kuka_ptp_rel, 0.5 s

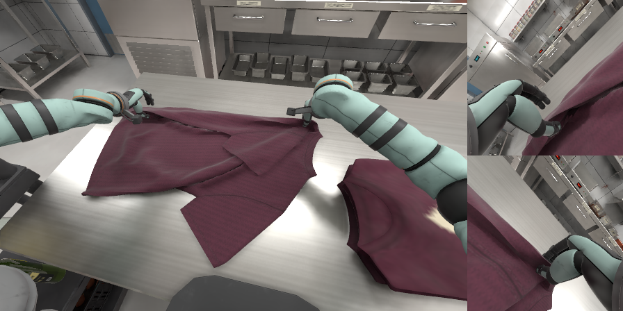R joints 73 34 -50 80 63 -92 82, 657 -97 23, 0 -1 -100, 100 -1 0, 0, tips 13 37 102, 17 49 105, 5 48 105. L joints 59 90 -64 103 41 -36 82, 608 414 58, 34 2 -94, -94 -6 -34, 35, tips 13 -16 105, 18 -63 105, 3 -64 105. Torso joints 180. Base. Head 12 42. Camera 182 19 467, 57 15 -81, 20 -98 -4

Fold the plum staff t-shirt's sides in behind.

L: PTP_REL {A1 1.72, A2 -1.20, A3 -1.30, A4 -1.35, A5 4.11, A6 -1.49, A7 -2.56}
L: GRIP(34.7)
L: SET_thumb({thumb_x 0.1, thumb_y 1.4, thumb_z 0.0})
L: SET_index({index_x -1.0, index_y 0.0, index_z 0.0})
